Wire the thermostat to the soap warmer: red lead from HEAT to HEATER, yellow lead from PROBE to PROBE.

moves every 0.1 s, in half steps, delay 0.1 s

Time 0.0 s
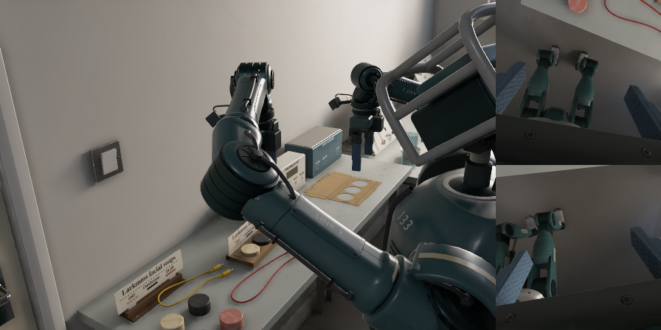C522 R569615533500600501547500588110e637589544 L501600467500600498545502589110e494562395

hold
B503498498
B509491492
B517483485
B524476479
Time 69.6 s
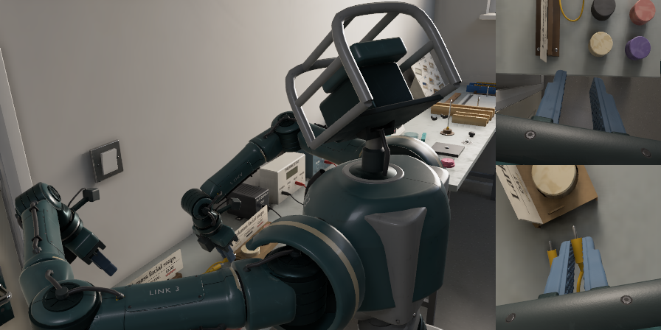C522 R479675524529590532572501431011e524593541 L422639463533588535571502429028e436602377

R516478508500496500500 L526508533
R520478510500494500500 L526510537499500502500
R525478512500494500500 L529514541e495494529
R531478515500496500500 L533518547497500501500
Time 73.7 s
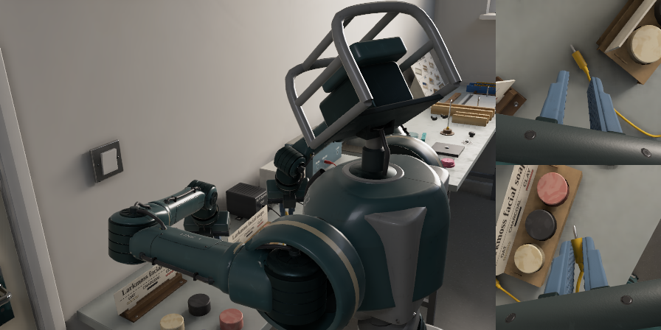C522 R518658544495590543599501511011e582585563 L469670527497591541600502502023e446603435

R496498505500472500500 L509504504500466500500
R497498505500472500500 L506506505500466500500
R497498505500472500500 L506504505500468500500e515490520
R496498505500474500500 L507504503500470500500
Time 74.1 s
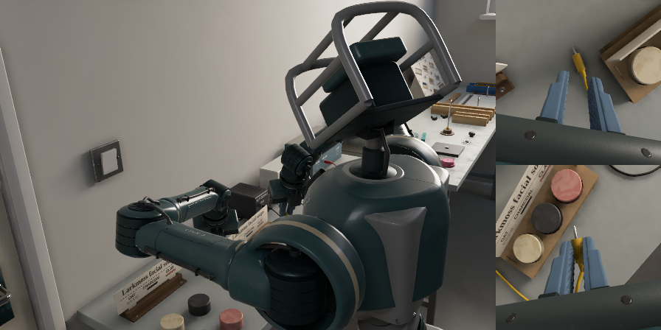C522 R518657545486590541595500532011e589587563 L471671528487591539596502527023e449602439

R496498503500476500500e529522500 L507502503500472500500
R498498504500478500500 L507504503500474500500
R498500504500480500500 L507504503500476500500
R498500504500482500500 L505504503500478500500
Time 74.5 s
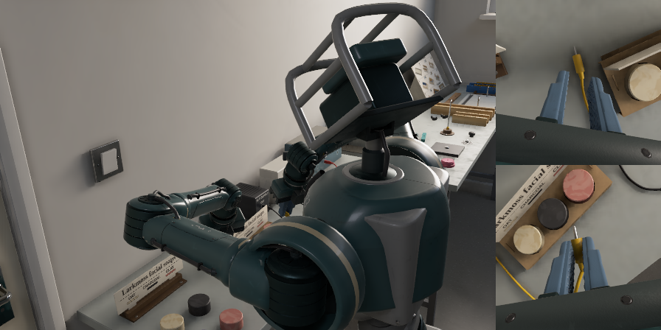C522 R518657546480590538589500546011e595591562 L472672529480591536590502544023e452602443

R498500504500484500500 L505502503500480500500
R499500502500486500500 L506502501500484500500
R499500502500492500500 L504502502500490500500
hold
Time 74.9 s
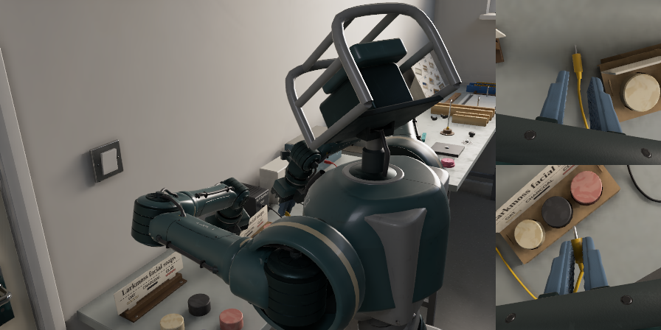C522 R517657546476590535583500556011e598592562 L474672529475591533582502557023e454602446

L498500499
hold
hold
hold
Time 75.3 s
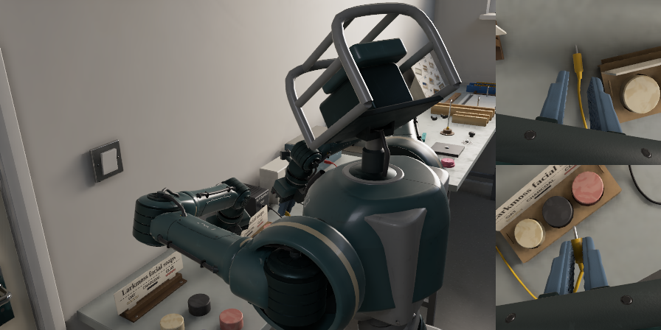C522 R517657546476590535583500556011e598592562 L473672529475591533582502557023e454603446

hold
L499500502500496500500
L499502502500494500500
L501504503500492500500
L501506503500492500500
L500508504500490500500
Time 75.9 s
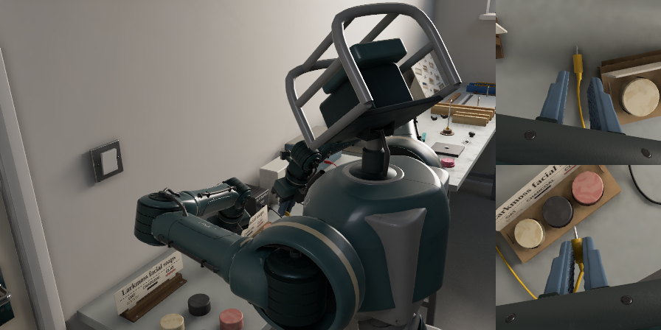C522 R517657546476590535583500556011e598592562 L473673529474591531579502561023e455603447

L500510504500490500500
L498510504502490501500
L496510503502492501500
L496510503500492500500
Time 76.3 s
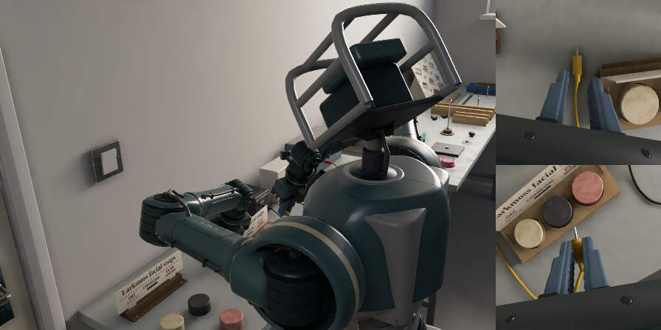C522 R517657546476590535583500556011e598592562 L473675530471591530575502566023e456605448

L498510504500492500500
L500512504500494500500
L498512504500494500500
L496510503500494500500
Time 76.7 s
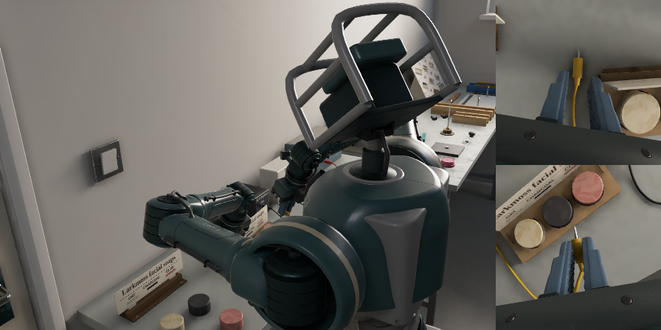C522 R517657546476590535583500556011e598592562 L473677531470591528571502571023e458607450

L496510503500494500500
L496510503500494500500
L498510504500494500500
L498510504
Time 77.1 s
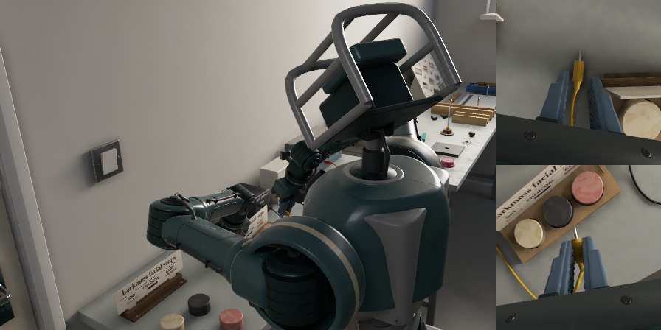C522 R517657546476590535583500556011e598592562 L472679532469591527568502574023e459608451

L496510503
L496510505
L496510505
L496510503e505500504
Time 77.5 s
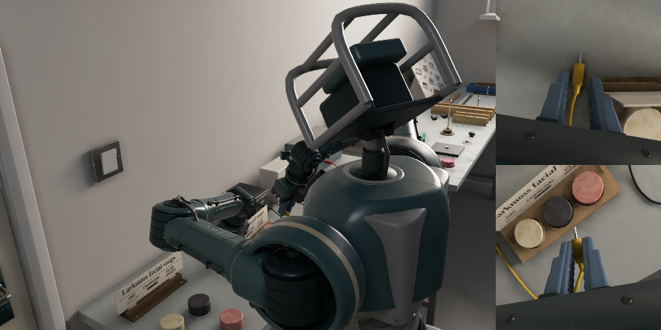C522 R517657546476590535583500556011e598592562 L471682533468591526567502574023e460610451

L496510503
L496510503
L496512503
L496510505
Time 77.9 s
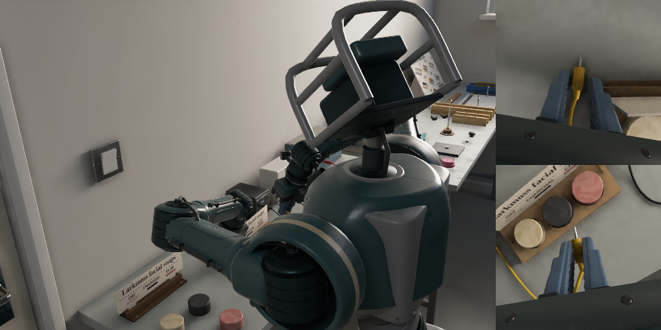C522 R517657546476590535583500556011e597592562 L470684533468591526567502574023e460610452

L497510505
L498510504
L496508503
L497504501
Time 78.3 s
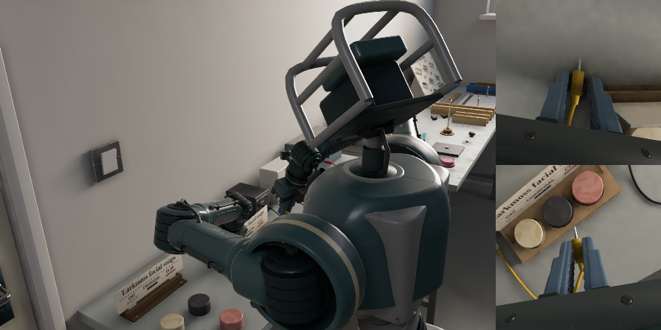C522 R517657546476590535583500556011e597592562 L470686534468591527567502574023e461612452

hold
L500500500
hold
L500500500500498500477
hold
L500500500
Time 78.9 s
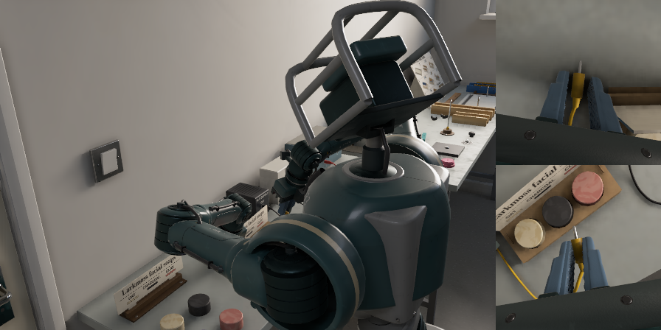C522 R517657546476590535583500556011e597592562 L470687534468591526566502575018e461612452

hold
hold
hold
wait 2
R498496499500498500500e505508498 L504492495
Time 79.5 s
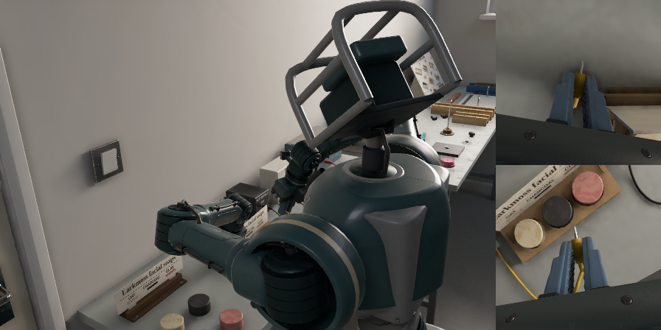C522 R517657546475590535583500556011e597592562 L470686534468591526566502575011e461612452

R496492498500496500500 L511482492
R496490498500496500500 L515476492
R494488499500496500500 L515470492
R494490499500496500500 L516472490
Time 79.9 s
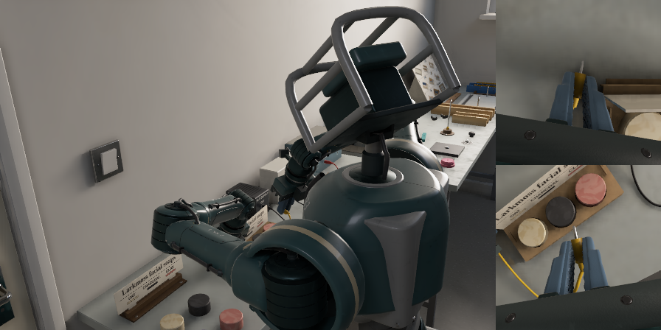C522 R516655546474590535581500559011e598592561 L472682532468591526566502575011e460610452

R493486501500496500500 L514468489
R490484502500494500500 L515464487
R488484501500494500500 L514460485500500500500e492470494
R488482503499494502500 L511456486
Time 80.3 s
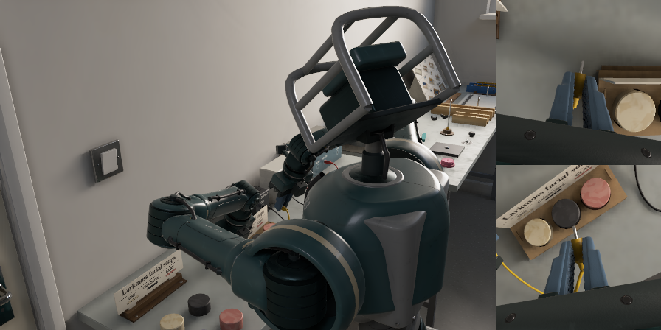C522 R515652546473590534578500562011e597590561 L476674529468591527567501575011e458605450

R487482505499492502500 L506454487
R486480506500492500500 L503450490502498501500
R483478507500492500500 L500448491501496503500
R481476507500490500500 L494448490503496504500e495464491
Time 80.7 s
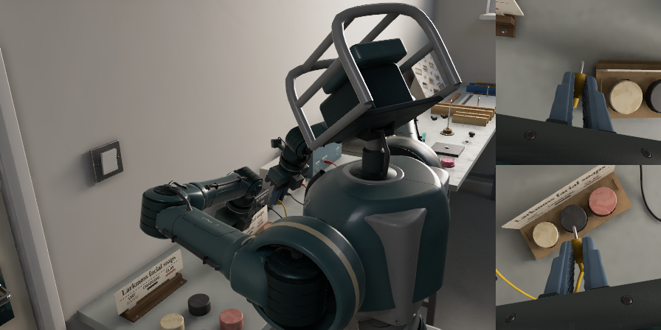C522 R511647547470590531574501567011e597589561 L476661527466590527565502576011e456599448

R482476509500488500500 L491446487503496504500
R480474510500488500500 L490446484503494504500
R477472511500490500500 L491446482503494504500
R477472511500490500500 L491446482503494504500
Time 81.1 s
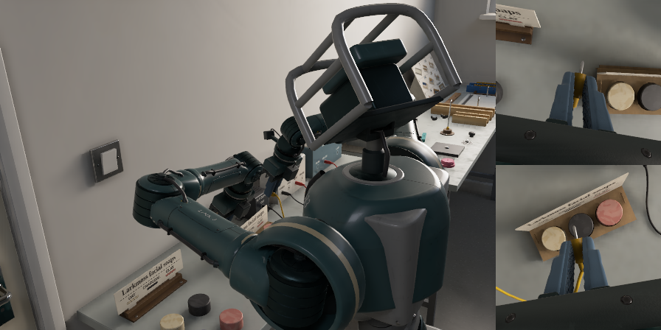C522 R506641550468590528568501573011e595587561 L474649523463589528562501578011e454591445

R478472509500490500500 L488446479503494504500
R478474509502490501500 L488450479502496505500
R478476509502492501500 L490452480503496504500e496468480
R478476509500492500500 L491458482501496503500
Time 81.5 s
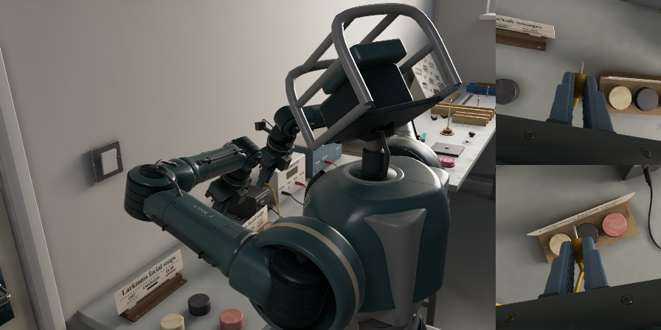C522 R502635552466590527563501578011e593585561 L472638519459587529559501581011e453585440

R480478508500492500500 L490462484501496503500
R482482509500494500500 L492464485
R486484506500496500500 L494468486502498501500
R492490503 L495482491
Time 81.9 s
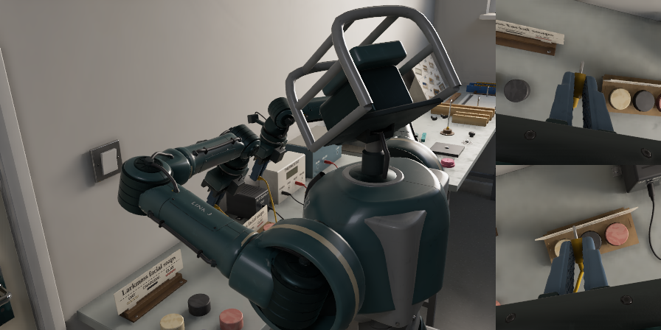C522 R498631553465590525559501581011e590583561 L470631515458586529558501582011e452581437

hold
hold
hold
L500500500
hold
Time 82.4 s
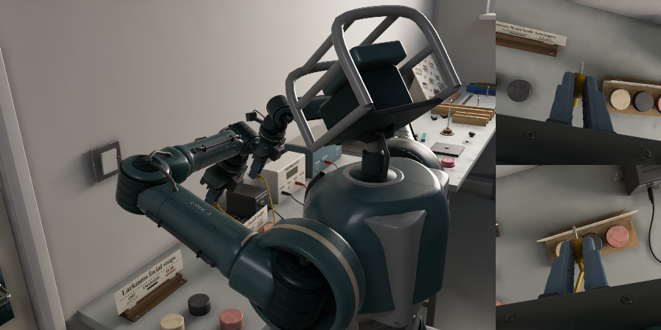C522 R498631553465590525559501581011e590583561 L470631515458586529558501582011e452580436

B500498500
B500496500
B500493500
B499491500
B499489500
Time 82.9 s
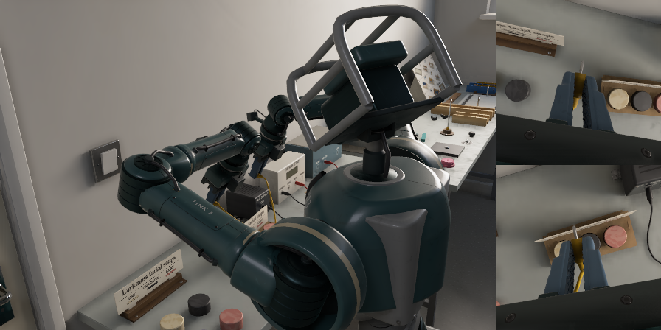C522 R500631555465590525559501581011e592583563 L472631517458586529558501582011e453581438

B500487500
B500485500
B499483500
B499481500
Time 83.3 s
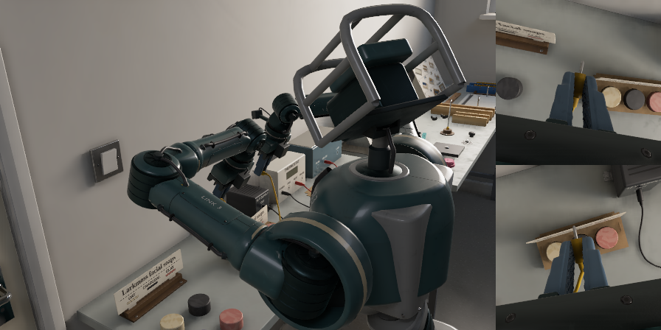C522 R503631560465590525559501581011e596583568 L475631522458586529558501582011e457581444

B499479500
B499477500
B499475500
B499474500
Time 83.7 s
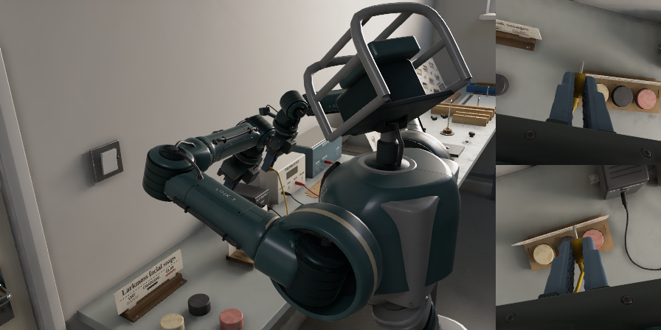C522 R509631567465590525559501581011e602583576 L481631529458586529558501582011e463581452

B499472500
B499470500
B499469500
B498468500
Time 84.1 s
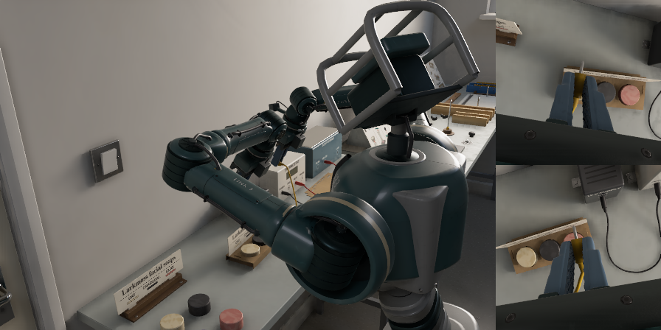C522 R518631579465590525559501581011e610583587 L490631541458586529558501582011e471581462

B498466499
R500500500 B498465499
B499464500
B499464500
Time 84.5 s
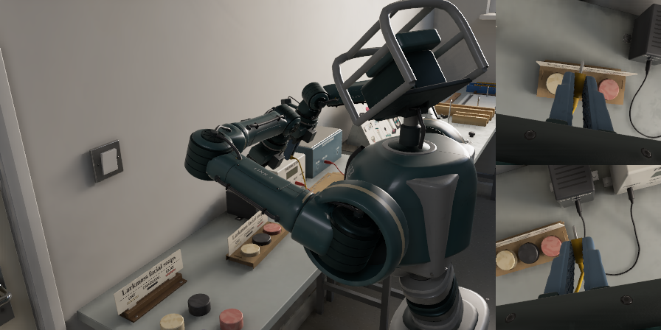C522 R527631589465590525559501580011e619583599 L498631551458586529558501582011e481581474

B499463500
B498462500
B498461500
B498460500
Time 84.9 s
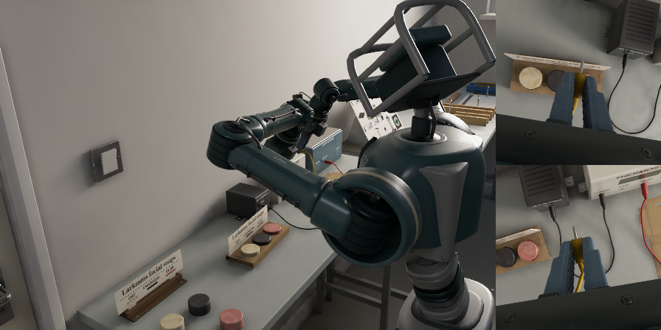C522 R538631604465590525559501580011e630583612 L510631566458586529558501582011e491581487

B498460500
B498460500
B499460500
B499460500
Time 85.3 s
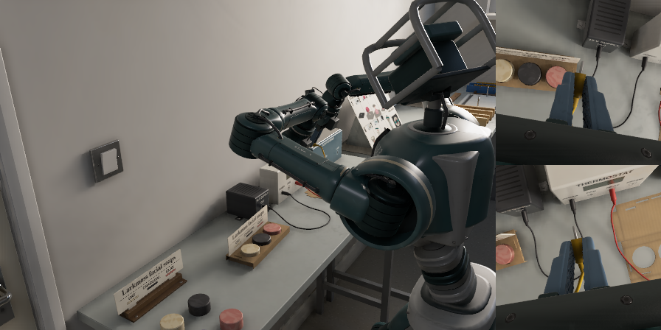C522 R549631618465590525559501581011e641583626 L521631580458586529558501582011e502581501

B498461500
B498461500
B498461500
B499461500
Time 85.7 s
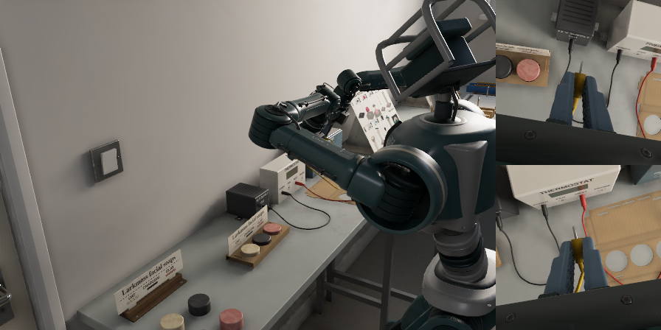C522 R560631632465590525559501581011e651583639 L532631594458586529558501582011e513580515

B499462500
B498463499
B498464499
B499465500
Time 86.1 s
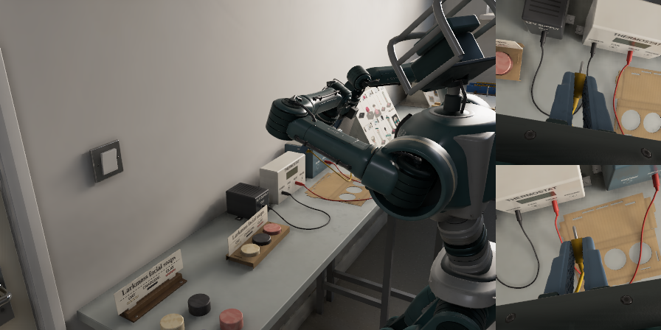C522 R569631643465590525559501580011e662583652 L541631606458586529558501581011e523581528

B499466500
B498467500
B498469500
B499470500
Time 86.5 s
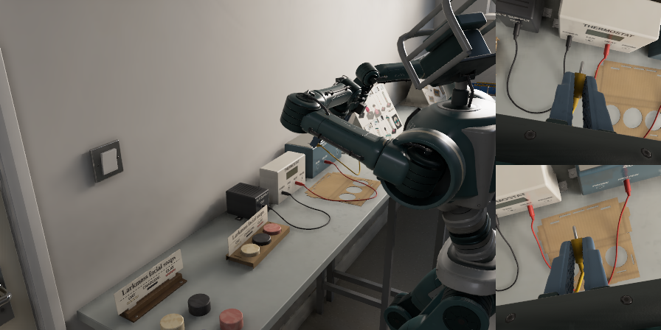C522 R579631656465590525559501580011e671583664 L551631619458586529558501581011e532581540

B499471500
B499473500
B499475500
B499477500
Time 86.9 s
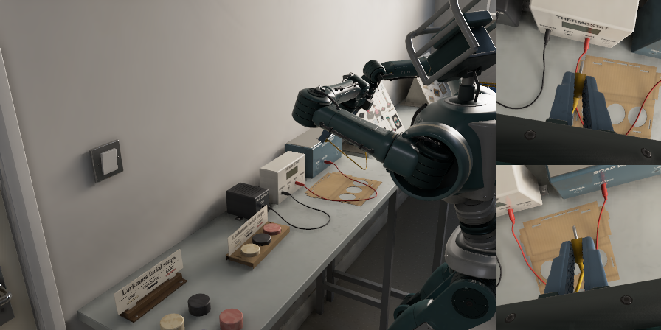C522 R586631665465590525559501580011e678583673 L557631627458586529558501581011e540581549

B499478500
B499480500
B499482500
B499484500
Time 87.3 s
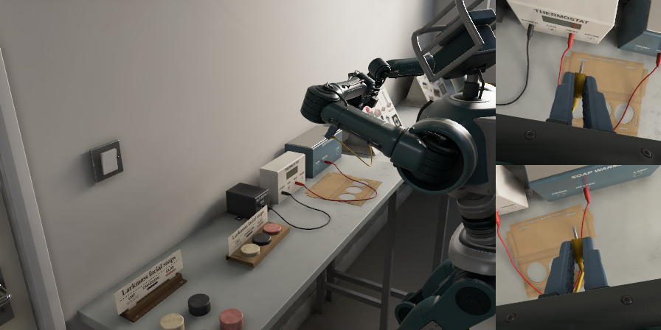C522 R592631673465590525559501580011e684583680 L564631635458586529558501581011e545581556

B500486500
B500489500
B500491500
B499493500
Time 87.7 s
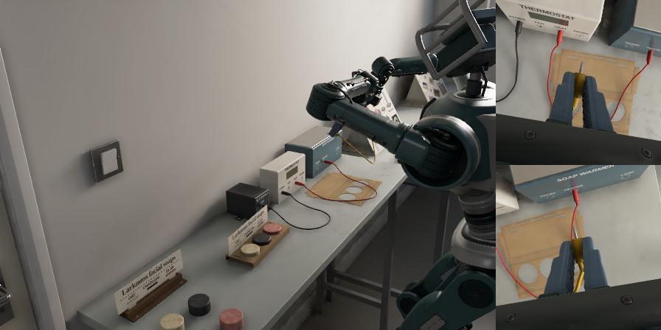C522 R595631677465590525559501580011e687583685 L567631639458586529558501581011e548581560

B500495500
B500497500
hold
hold
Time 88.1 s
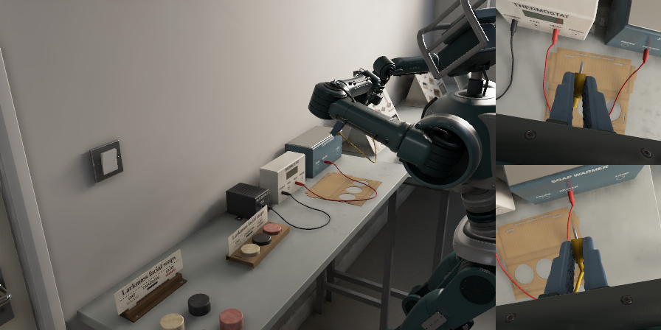C522 R596631678465590525559501580011e688583686 L568631640458586529558501581011e549581561

hold
hold
R498508499 L498510499
R498516499 L498520499
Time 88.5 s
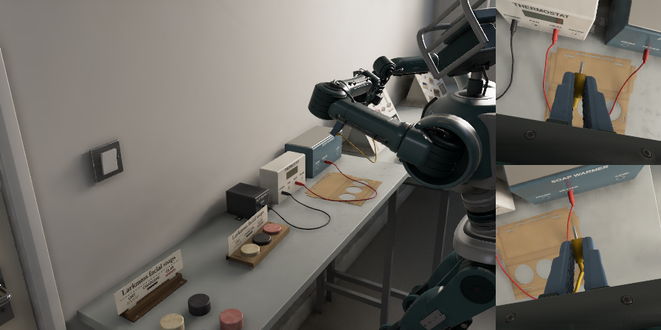C522 R596632678465590525559501580011e688583686 L568632640458586529558501582011e549581561

R496520498 L496526500
R496520500 L496528500
R496524500500498500500 L493532501499498502500
R496526500 L492534503
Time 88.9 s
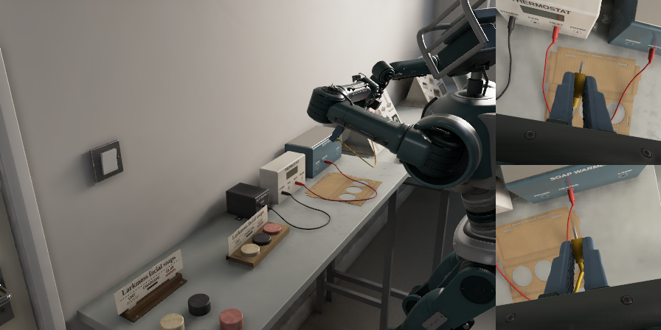C522 R595637678465590525559500581011e687585686 L566639640457586528557502582011e548584562

R494528499 L493538505
R492532498 L491542505502498501500
R492532498501498503500 L491542505
R492532498 L491542505e498516504
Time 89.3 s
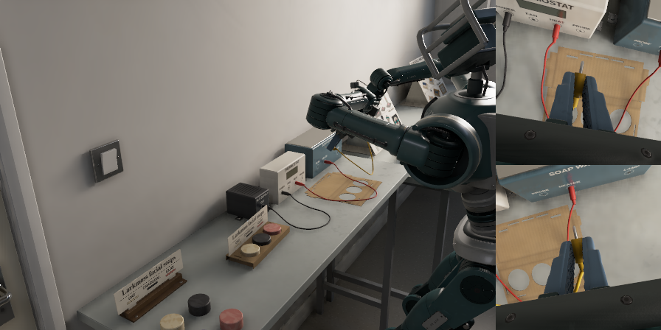C522 R594643678464590525558501581011e685587687 L565647641456585528556502583011e547589563

R491532500 L489544504
R490534502 L486544506
R488534501 L485544508
R488532503 L487544509
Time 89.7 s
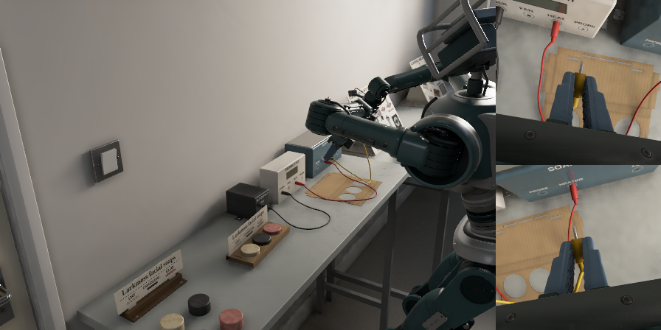C522 R591652678464590525558501581011e682589688 L561658643457586528556502583011e547594564

R488532501 L487544509
R489532499e482500500 L484542510
R488530501 L481538511
R490526502 L482536509e502516505
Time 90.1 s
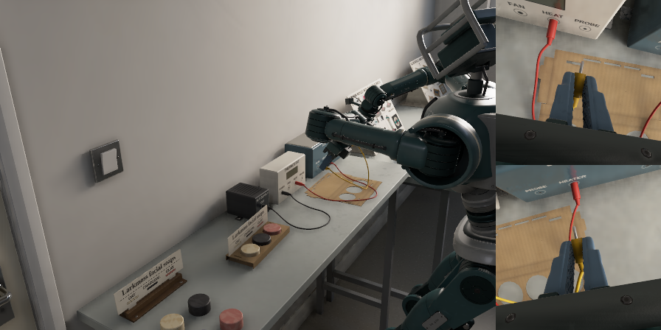C522 R589658678464590525558501581011e678590688 L558666645457586528556502583011e547600565

R490526502 L484534510
R488524501 L486530511
R488524501 L486528511500498500500
R490520502 L488524512
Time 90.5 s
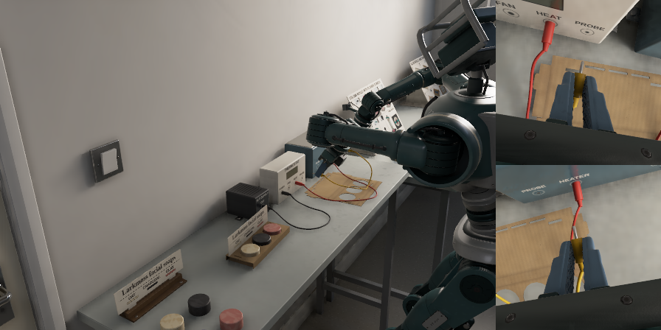C522 R586664679464590525558501581011e675591689 L555674648456586528556502583011e548604566

R491518500 L489524508
R493514501 L491520505
R495508502
L499502502
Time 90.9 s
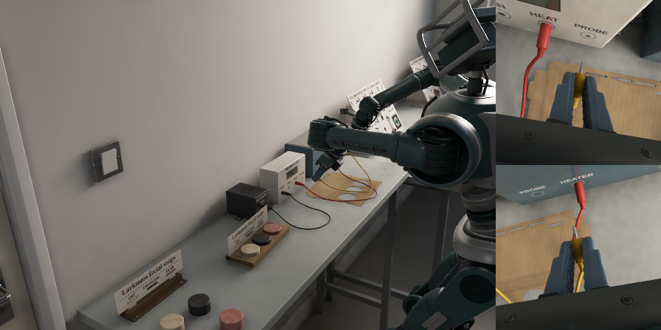C522 R585666679464590525558501581011e673592689 L553677649456586528556501583011e549607567

L500500500
R501500498
hold
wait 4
L496500505
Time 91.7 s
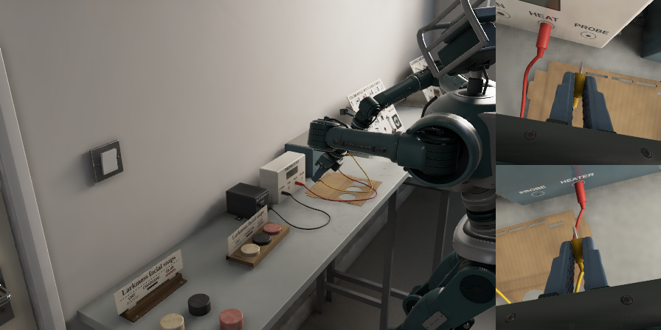C522 R585667679464590525558501581011e673592689 L553677649456585528556502583011e549607567

L492502507
L489504510
L486504511
L489504510
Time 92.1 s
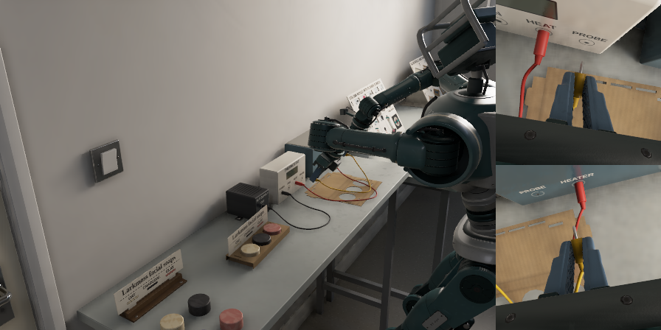C522 R585667679464590525558501581011e673592689 L550678651456586528556502583011e549607568

L489504510
L489504508
L493504505
L496502505
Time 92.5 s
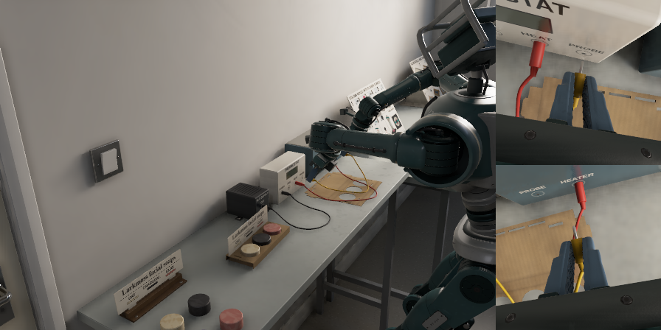C522 R585666679464590525558501581011e673592689 L548679652456586528556502583011e550609569

L496502503
L497500501
hold
hold
hold
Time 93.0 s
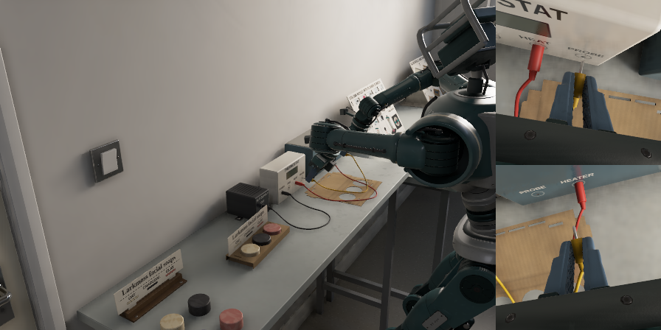C522 R585666679464590525558501581011e673592689 L548679653456585528556502583011e550609569

hold
L497500501
hold
L499500502
L499500502
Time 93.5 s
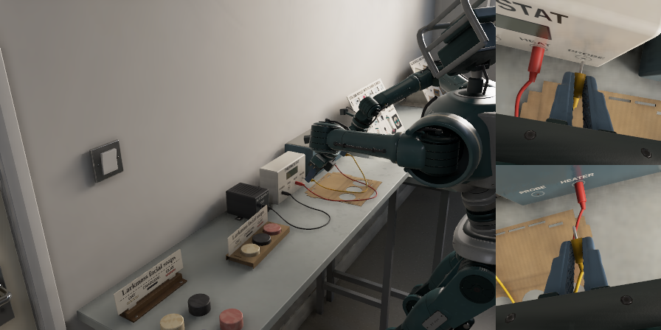C522 R585666679464590525558501581011e673592689 L547679653456585528556502583011e550609569

L497500501
L496500503
hold
L497500501
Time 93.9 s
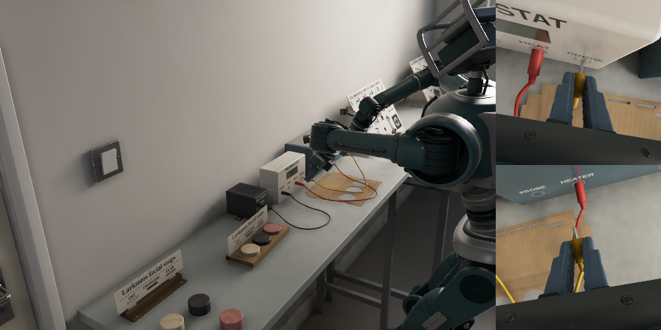C522 R585666679464590525558501581011e673592689 L547679653456586528556502583011e550609569

Le501492503
L497500501
L497498501
L496498503
